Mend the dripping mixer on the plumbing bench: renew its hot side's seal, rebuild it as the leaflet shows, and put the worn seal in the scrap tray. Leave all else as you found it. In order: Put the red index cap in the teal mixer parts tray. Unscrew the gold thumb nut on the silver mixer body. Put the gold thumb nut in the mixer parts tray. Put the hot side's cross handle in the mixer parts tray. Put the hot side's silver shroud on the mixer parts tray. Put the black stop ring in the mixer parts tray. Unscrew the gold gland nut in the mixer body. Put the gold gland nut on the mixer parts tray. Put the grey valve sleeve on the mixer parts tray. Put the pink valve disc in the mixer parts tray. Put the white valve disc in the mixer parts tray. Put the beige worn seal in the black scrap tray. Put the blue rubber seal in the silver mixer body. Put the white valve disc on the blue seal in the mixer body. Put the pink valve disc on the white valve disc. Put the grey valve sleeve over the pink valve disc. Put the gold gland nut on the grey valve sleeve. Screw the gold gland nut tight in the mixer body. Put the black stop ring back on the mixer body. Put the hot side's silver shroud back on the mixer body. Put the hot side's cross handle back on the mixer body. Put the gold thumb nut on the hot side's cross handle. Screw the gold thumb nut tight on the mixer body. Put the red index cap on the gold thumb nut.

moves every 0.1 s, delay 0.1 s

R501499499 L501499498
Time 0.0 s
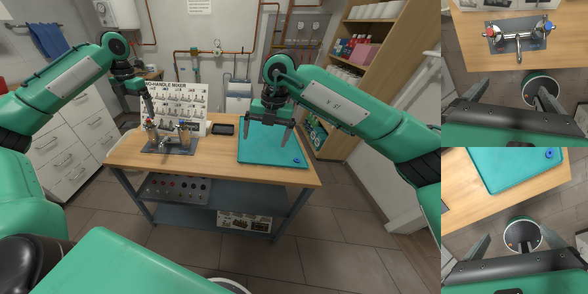C541 R534579346500600500594500466110e607556299 L420571379500600500594500466110e364556316

B504500500
B513500500
L501499501 B526500500
B537500500
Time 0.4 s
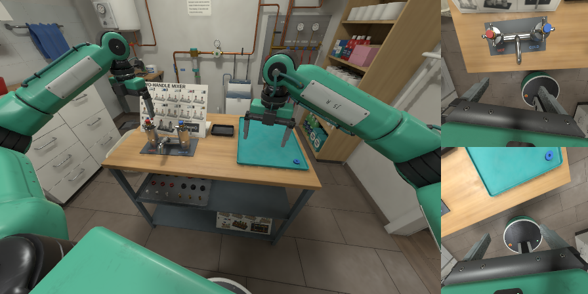C541 R534578347500600500594500466110e607556299 L420571379500600500594500466110e364556316

B546500500
B549500500
B549500500
B544500500
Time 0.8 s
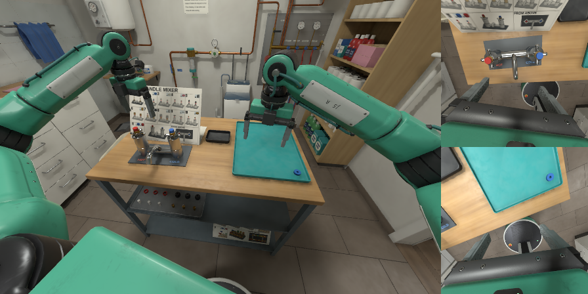C541 R534579347500600499594500466110e606556296 L420572379500600500594500466110e363556313

B536500500
B525500500
B513500500
hold
